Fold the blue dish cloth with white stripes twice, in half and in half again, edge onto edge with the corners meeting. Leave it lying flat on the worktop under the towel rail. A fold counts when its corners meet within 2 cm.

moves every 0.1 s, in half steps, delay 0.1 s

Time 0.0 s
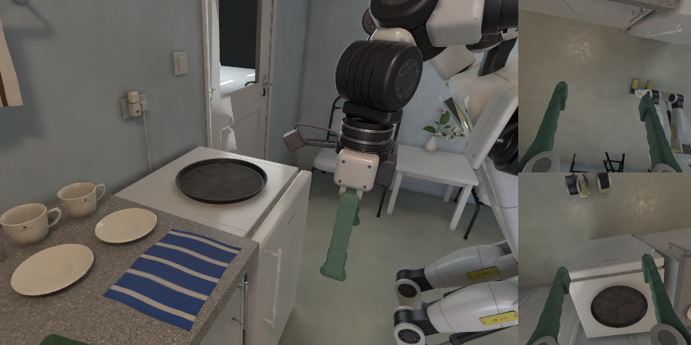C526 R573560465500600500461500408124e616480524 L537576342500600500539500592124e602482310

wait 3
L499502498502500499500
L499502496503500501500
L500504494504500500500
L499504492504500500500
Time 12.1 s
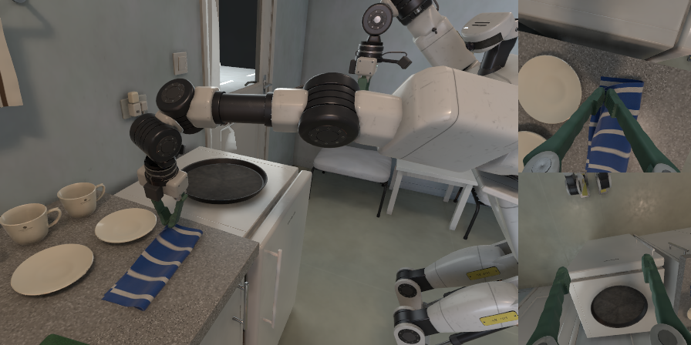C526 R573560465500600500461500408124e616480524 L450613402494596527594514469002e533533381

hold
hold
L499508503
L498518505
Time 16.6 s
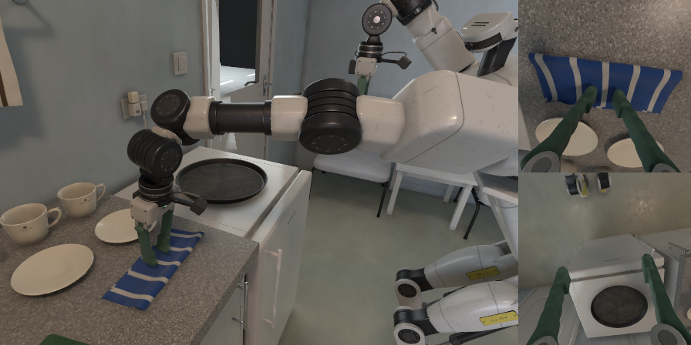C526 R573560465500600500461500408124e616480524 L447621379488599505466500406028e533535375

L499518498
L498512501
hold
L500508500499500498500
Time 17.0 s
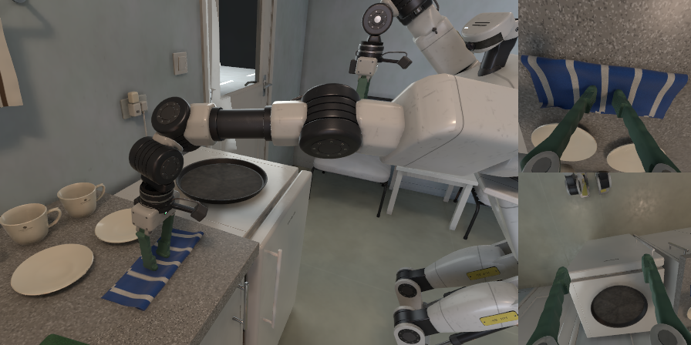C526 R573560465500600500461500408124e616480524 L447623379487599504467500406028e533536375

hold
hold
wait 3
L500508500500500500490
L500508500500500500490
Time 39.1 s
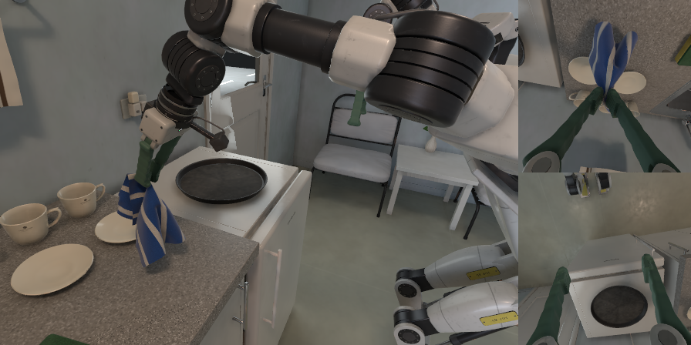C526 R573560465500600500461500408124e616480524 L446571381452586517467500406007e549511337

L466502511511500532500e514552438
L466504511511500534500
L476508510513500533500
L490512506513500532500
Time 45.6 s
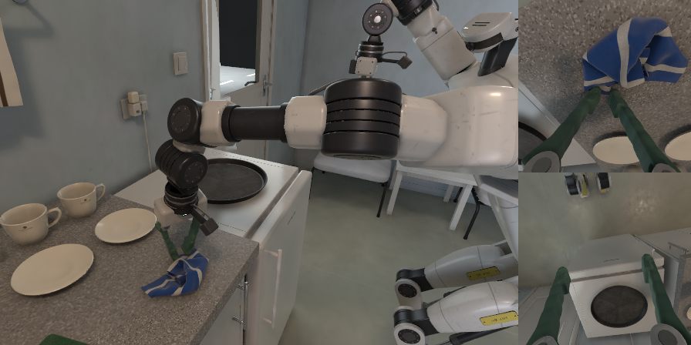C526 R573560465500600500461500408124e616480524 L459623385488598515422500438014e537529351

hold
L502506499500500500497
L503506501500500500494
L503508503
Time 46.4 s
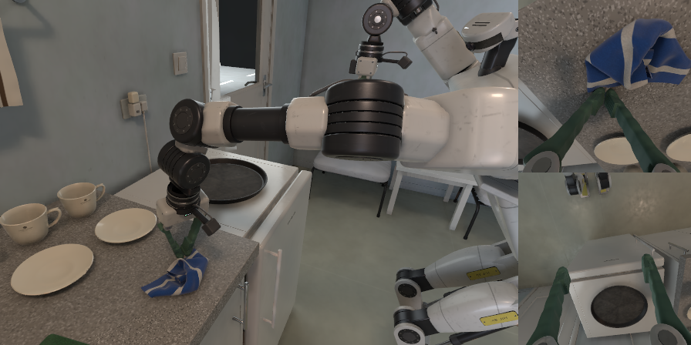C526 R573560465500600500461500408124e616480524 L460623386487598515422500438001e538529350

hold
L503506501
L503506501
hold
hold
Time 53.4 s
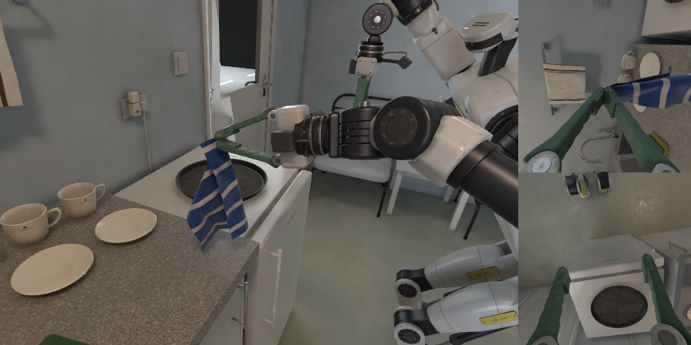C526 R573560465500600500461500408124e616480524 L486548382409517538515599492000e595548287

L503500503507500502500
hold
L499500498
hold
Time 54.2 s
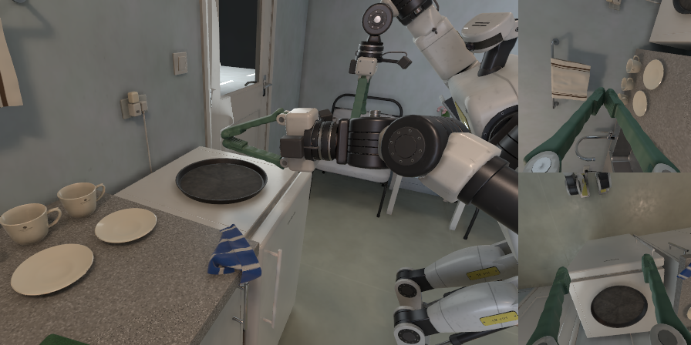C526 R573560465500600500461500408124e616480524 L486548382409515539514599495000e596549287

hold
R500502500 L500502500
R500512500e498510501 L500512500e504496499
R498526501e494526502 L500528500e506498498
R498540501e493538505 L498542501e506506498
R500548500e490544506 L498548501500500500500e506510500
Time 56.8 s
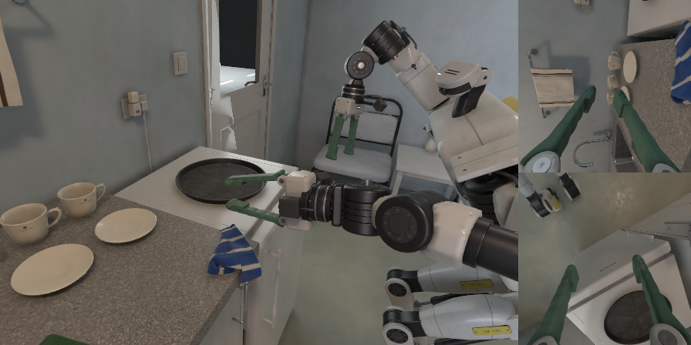C526 R560588459491598482423482439081e607514536 L490576378412519543507596472040e609549287

R430508470460574497460 L515510479468518511500
R430508470458572493500 L515510479468518511500
R429510468454570488500 L513512480468518511500
R429514468451568485500 L514516481470518512500
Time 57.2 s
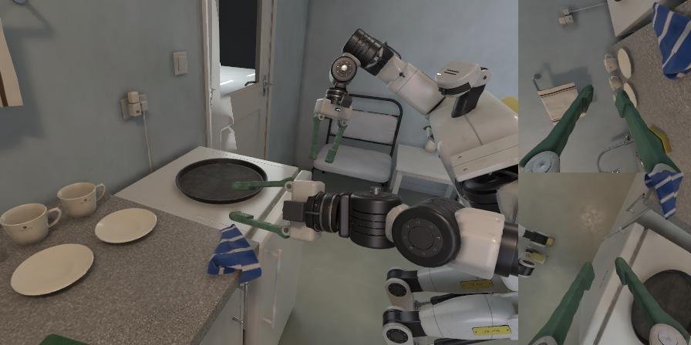C526 R545589453480590461403477496034e600529544 L493578374416524549495586449040e617545287

R432516469450566481500 L514516481471518514500
R434516470450564477500 L512518480471518514500
R434518468447560474500 L512518480471518514500
R434522468445556470500 L512520482471518514500
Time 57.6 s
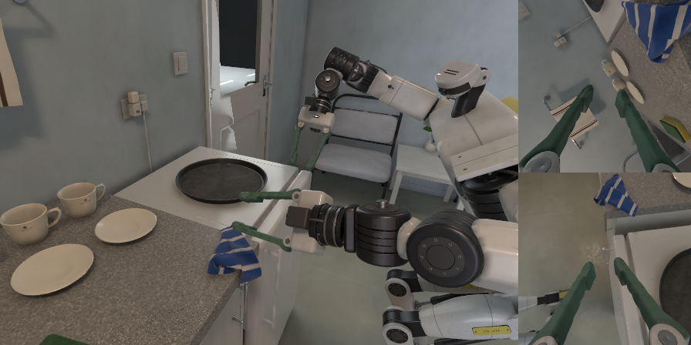C526 R530593446470576443412501548034e595549550 L496582370421527554478571433040e621542288

R434526470444554466500 L511522485472520515500
R436526469443550464500 L509522486472520515500
R440528468440546462500 L507522484472520517500
R442530467439542460500 L507524486474520517500
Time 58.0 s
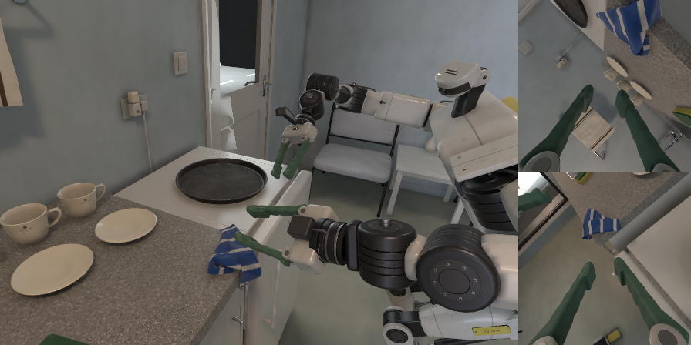C526 R514599438461555426448554567034e592573550 L499587366426531560457548423040e623541288

R443534469438538458500 L507524486474520517500
R446536467437534456500 L506524487475522518500
R448540467436530452500 L504526488475522518500
R452544465439524453500 L504526490475522518500
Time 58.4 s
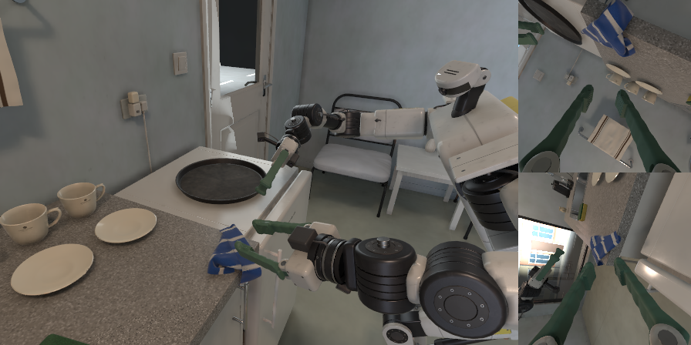C526 R503606432457535417484588545034e593598543 L500592363431532565442528424040e622541288

R459550467454516466500 L504528490478520520500
R466550468474510482500 L503526492480520521500
R476542473488504492500 L502520495483518517500
R486534480 L500514496487512511500
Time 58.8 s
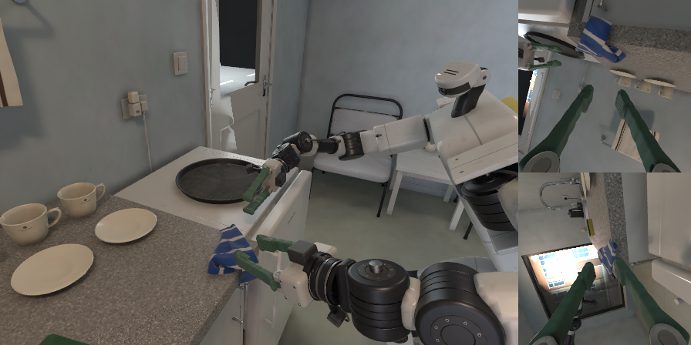C526 R495617425454520413509598518034e594609532 L501598361437534570428506431040e619541288

R494518490 L502508499493506505500
Le501508497
L500500500500500500500
hold
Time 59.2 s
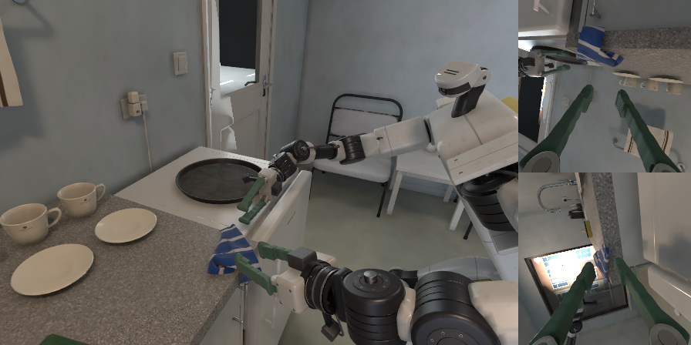C526 R494620423454520413510598517034e594610530 L501599361438535571425500434040e619542288

hold
hold
R518494497502504499500 L500506500500504500500
R540488493504506499500 L501512497497508499500
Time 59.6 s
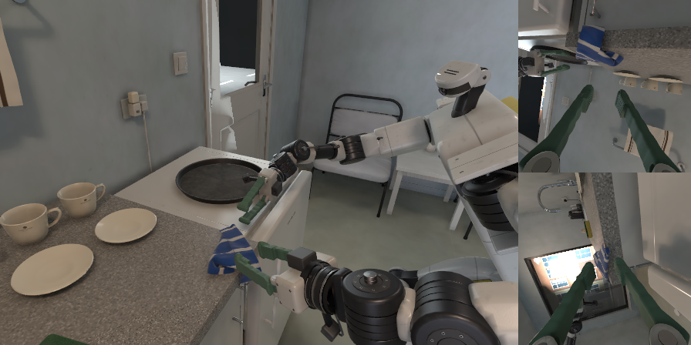C526 R496619422453521415510598518034e594611531 L501600361440535572423500436040e618543288

R559488485504508499500 L502518495497510497500
R570488477503510497500 L502522493497514497500
R573492467505512496500 L500526494497516499500
R569496458505510496500e514524497 L500526494497516499500
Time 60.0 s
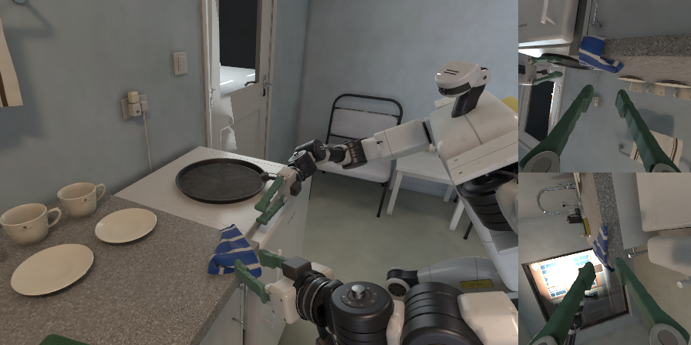C526 R510617418447525419514597520034e599619535 L501604359447537576418500443040e614544288

R564502449503510497500e509522484 L500524494497514499500
R556508441504512499500 L502524495497514499500
R547514434504512499500 L502524495499516498500
R535516430504510499500 L500524494499516498500
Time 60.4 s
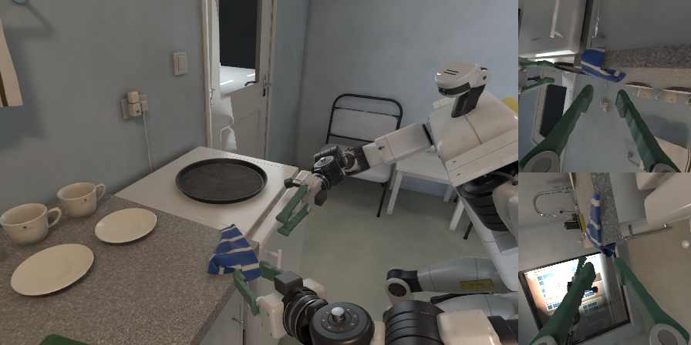C526 R522618405440528425518596522034e601624528 L501610358457539582412500453040e608547288

R517516440504508499500 L500520494500512500500
R505514457502508499500 L501514497500508500500
R502508478 L502506499
hold
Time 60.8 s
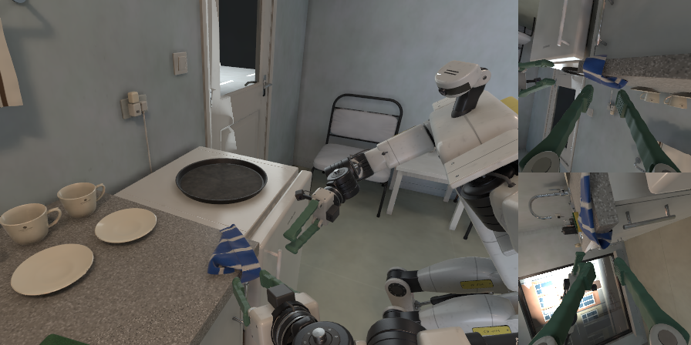C526 R524621395437530428519596522034e601625519 L501613357463539584409500459040e605549288

hold
hold
R503496507508494510506 L498486507494500496510
R507492519518490523500 L496470517486500493500
R511486528525486535500 L492460529480498488500
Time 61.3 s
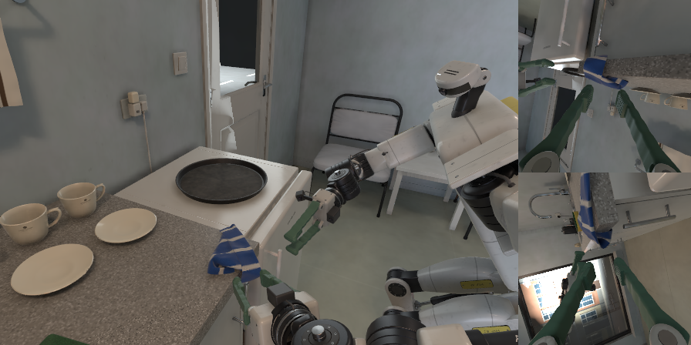C526 R525621396437529428513595527034e600623522 L501611358463542583409501459042e605546289

R510486530527484541500 L487456537477496485500e487476510
R507486529526484539500 L486464540478498487500
R504488526525486535500 L485474538480498488500
R503488525524488534500 L485478538480498488500
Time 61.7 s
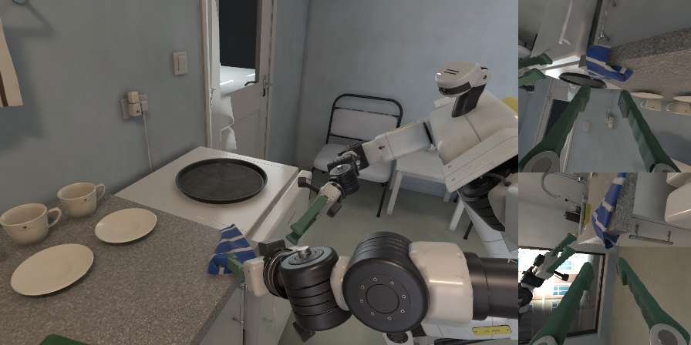C526 R527618403437525426482587545040e598617533 L498603366467558574410503457050e600541291

R501488525521490532500 L485480538481498490500
R501488523521490531500 L485486538484498491500
R498488522520490529500 L484488536484496491500
R499490520520490529500e495468530 L484490536484496491500
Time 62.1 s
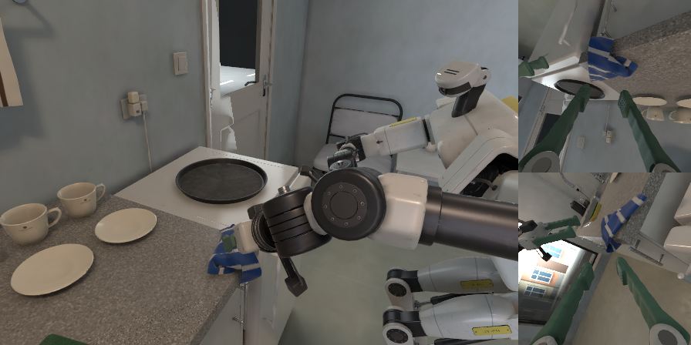C526 R527615408437523426458571557040e597611540 L495599375471570565411504455050e590535297

R496488523521490531500e495466530 L484492541484498491500e454460542
R494490524521490532500e498470529 L483494543484498491500
R492488524521490532500e500472528 L481496544484496491500
R489486528526490539500e499466530 L478498552481496490500
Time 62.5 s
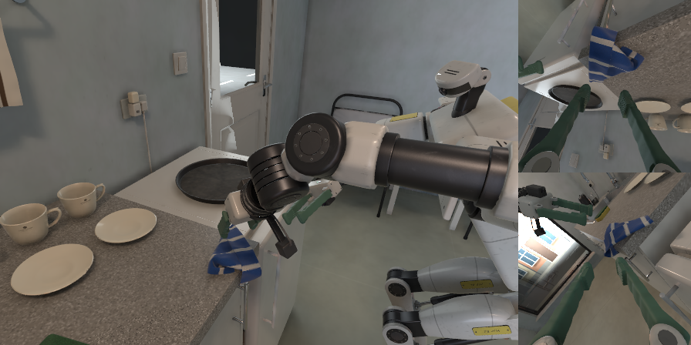C526 R526613413438520424439549563040e596604547 L491598384475580554412504452050e579523309

R487484531529488547500e500462532 L476504559476496488500
R483482533530488548500 L474510564473496487500
R479484534528490545500 L474516566473496487500e435456618
R476484531519494527500 L476524563471494488500e433482613
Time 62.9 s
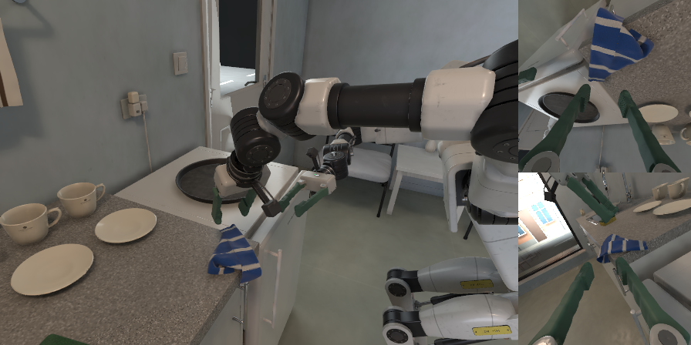C526 R523609420438515423423510564040e596595553 L486599397482591537414504449050e565510334

R475484529506498510500 L479530560474494489500e434500610
R479488523 L484530547479496491500e447510588
R483490517 L491526532484496493500e460514563
R492494507 L498514516490498497500e479510534
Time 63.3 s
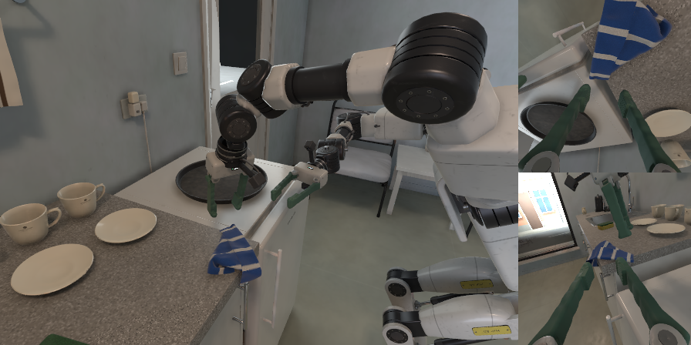C526 R518606426438514423422500562040e597592557 L482606409489597519416501445050e553512354

Le494504511
L499500498
hold
hold
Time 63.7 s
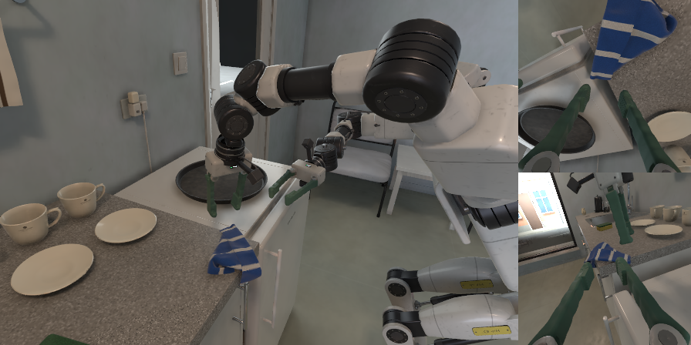C526 R518606426438514423422500562040e597592557 L482607410489598517416500445050e552512356

R500500500 L500500500
R500500500 L496504500500500500470
L485516500500502500500e484518502
L476532499e471536498
L469548497500504500500e464550497
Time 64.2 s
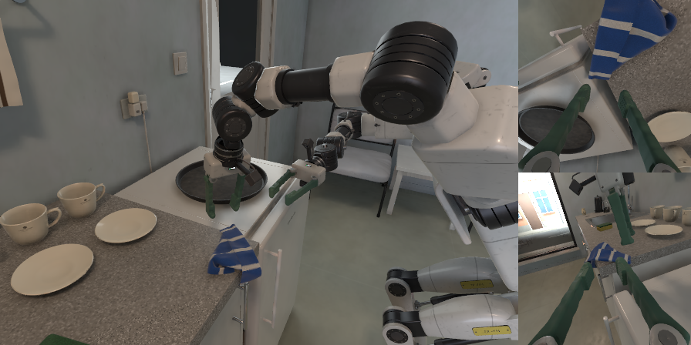C526 R518606426438514423422500562040e597592557 L480609410490598517416500446048e549516356

L473552498500504500500e466552496
L485542500e476542494
L494532500501502502500
L498526501
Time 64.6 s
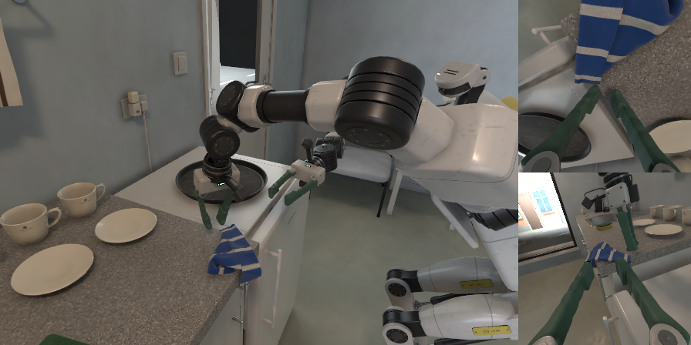C526 R517606426438514423422500562040e597592557 L475619410490598517415501447020e543525355

L500520500
L500514500500500500500
L500508500
hold
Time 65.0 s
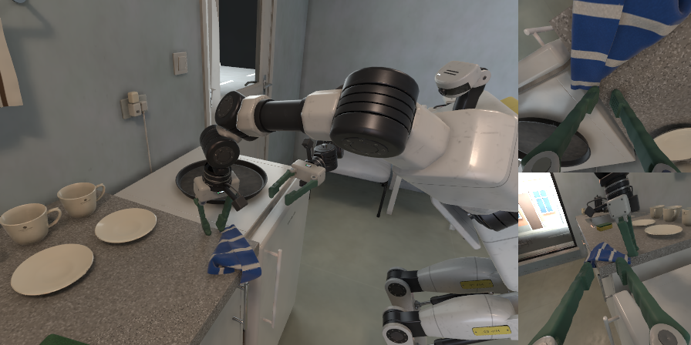C526 R518606426438514423422500562040e597592557 L475623410490598517415500448020e543527355

hold
L497506497
L491504495
L486504491
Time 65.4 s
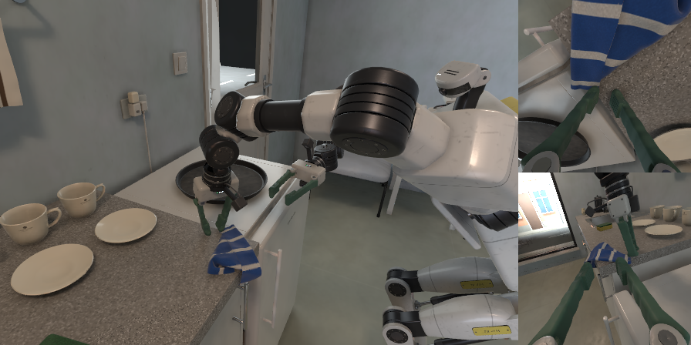C526 R518606426438514423422500562040e597592557 L474623409490598517415501448020e543527355

L480506488
L480504487
L480504487
L480504487
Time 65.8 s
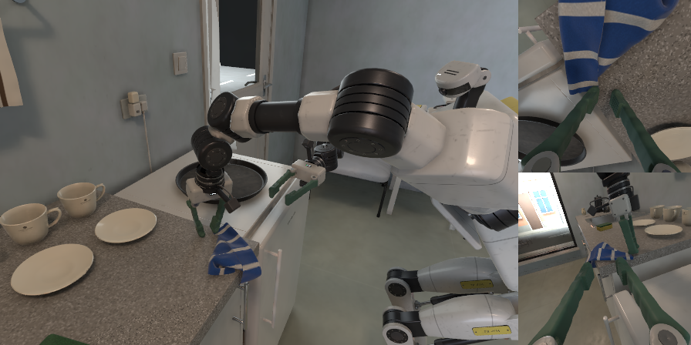C526 R518606426438514423422500562040e597592557 L470623407490598517415501448020e542528357

L482504488
L488504492
L491504495500500500505
L497498497
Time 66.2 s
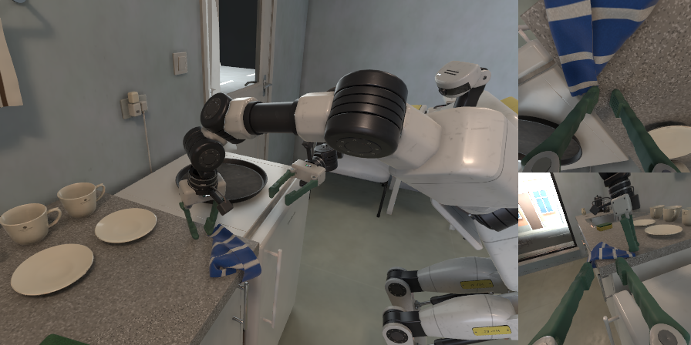C526 R518606426438514423422500562040e597592557 L467623405490598517414501448020e541528358

L501488497500500500520
L511472496
L520460492498500501520
L524460490
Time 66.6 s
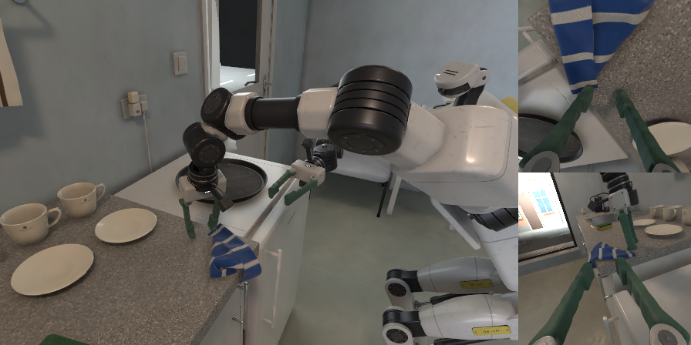C526 R517606426438514423422500562040e597592557 L469618404490598517414500448048e543525356

R500500500 L523470493500500500500
L513486495
hold
hold
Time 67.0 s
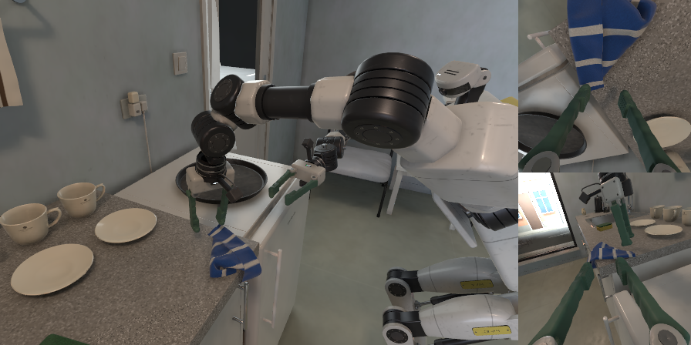C526 R517606426438514423422500562040e597592557 L473613403490598517414500448050e546522354

L501500502
L501500502500498500465
L500510511504486500500
L499524520507476502500
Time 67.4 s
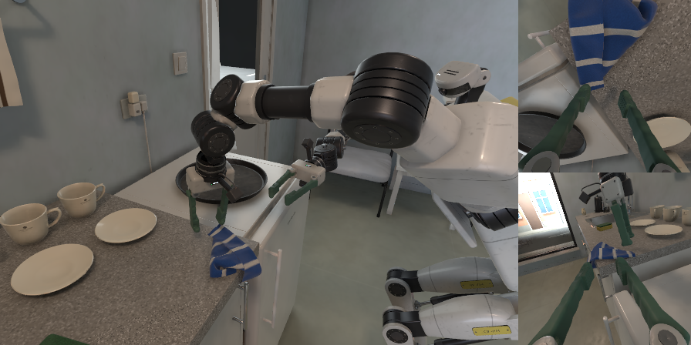C526 R518606426438514423422500562040e597592557 L473614404489598518417501444045e546523353

L498530518507472502500
L499530513506474500500
L498526507504486500500e492524484
L499522503503496501500
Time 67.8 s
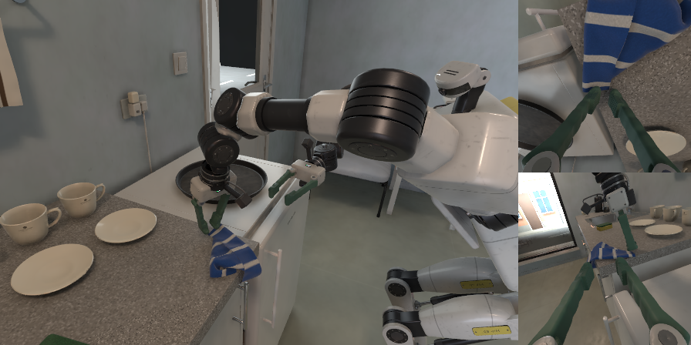C526 R517606426438514423422500562040e597592557 L472621407486597520428503431015e544528350

L500518500
L502514499
L502508499
hold
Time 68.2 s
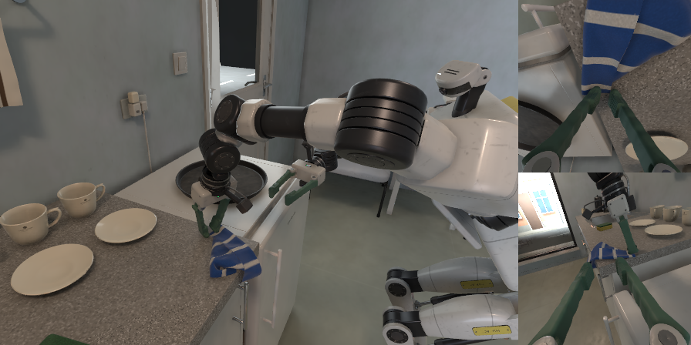C526 R518606426438514423422500562040e597592557 L472623407485597520428503431015e543529349

hold
L502508499500500500497
L503510501500500500494
L503510503
L503510501497500499495
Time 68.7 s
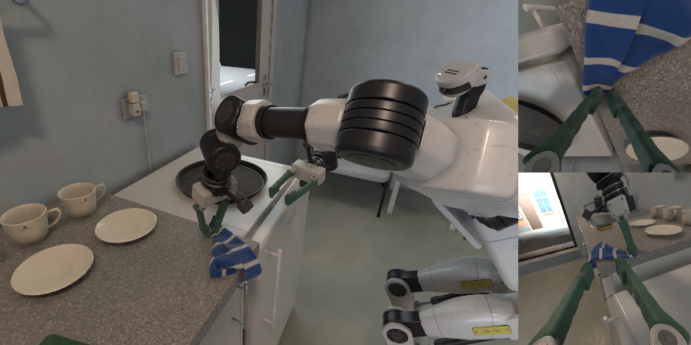C526 R518606426438514423422500562040e597592557 L473623408485597521428504431004e543529349

L503510501
L503508501
L503510501500500500500
L503510503
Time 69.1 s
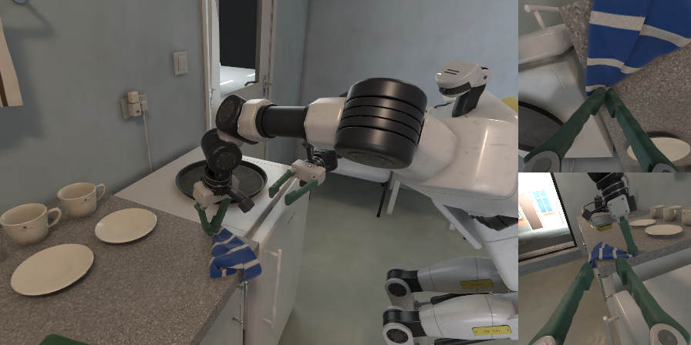C526 R518606426438514423422500562040e597592557 L473623408485597520428503431001e543529349

hold
L503508501
hold
hold
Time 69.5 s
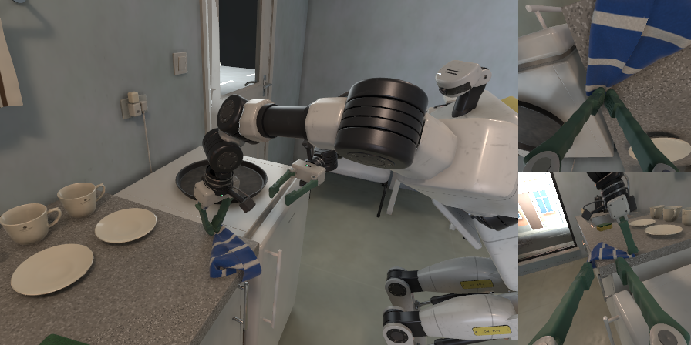C526 R518606426438514423422500562040e597592557 L474623409485597520428503431001e543529349

hold
L504494499
L506480500
L515472500
L522474502
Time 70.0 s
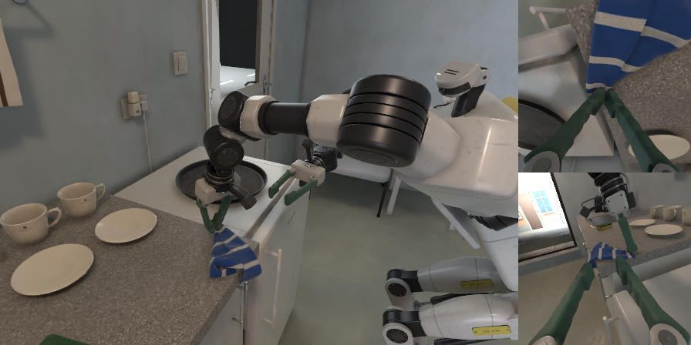C526 R517606426438514423422500562040e597592557 L476619409485597520428503431001e545527348

L515484500
hold
hold
hold
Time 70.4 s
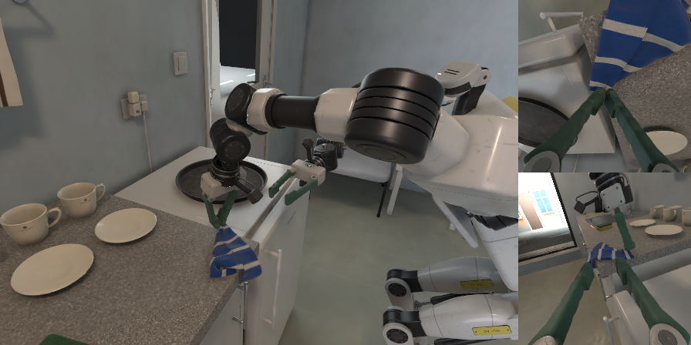C526 R517606426438514423422500562040e597592557 L477617409485597520428503431001e546525347

hold
hold
hold
hold
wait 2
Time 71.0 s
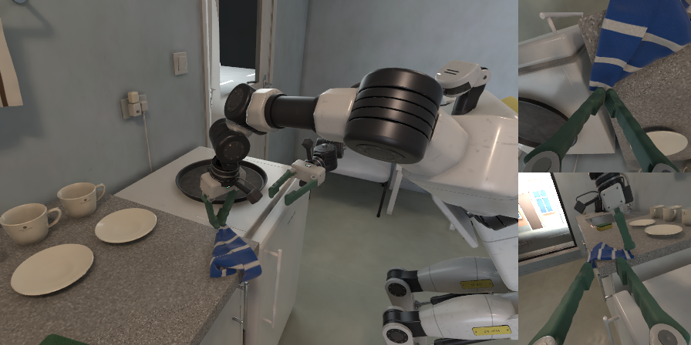C526 R517606426438514423422500562040e597592557 L477617409485597520428503431000e546525347

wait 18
R491500499500498500505 L501492497
R483500500498498501500 L502484495500504500500
R474498500496498501500 L504476494496526501500
R468500495495498504500 L506470493493550505500
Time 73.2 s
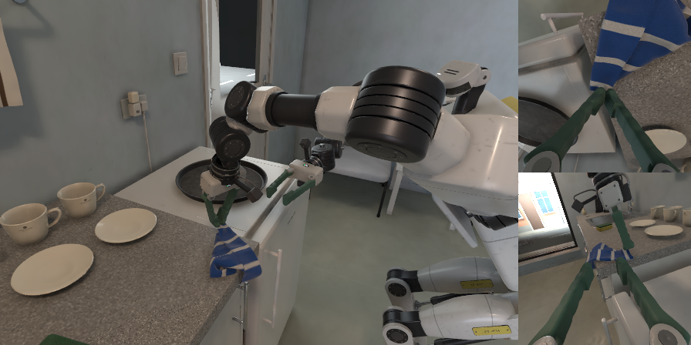C526 R515606426439514422421500562045e596593555 L478615408486597520425503434000e547523347

R465500492495498504500 L509466494493562505500
R467500487495498504500 L510468494495564504500
R468498485493498505500 L513468495495564504500e510478515
R467500483495500504500 L515470494495566504500e508480516
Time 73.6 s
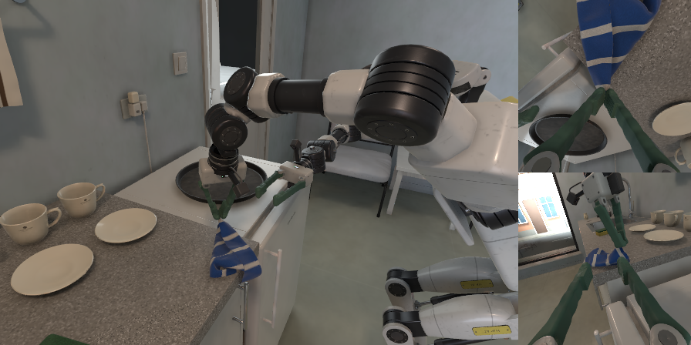C526 R506605424440508420420500560045e595595550 L480607407493597521402497481000e550517350

R469500482495500504500 L516472496497566503500e507484512
R469498482495498504500 L518472497498566505500e509484512
R471500481495498504500 L521474498498562505500e511480513
R482498488 L513484499499538503500e510484509
